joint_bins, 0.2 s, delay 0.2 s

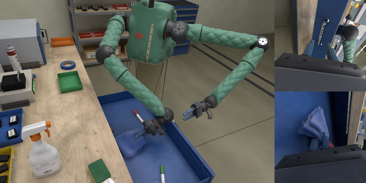R joints 87 -13 -119 71 -124 99 45, 809 228 61, 57 -58 -59, 41 -42 81, 13. L joints 36 95 -81 123 -135 -21 -74, 535 454 78, 67 -66 -33, 24 -23 94, 40. Torso joints 665. Camera 1481 424 913, -76 -25 -60, -36 93 6

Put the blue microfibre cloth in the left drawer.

127 126 127 127 128 128 129 16 128 128 128 128 128 128 128 94 128
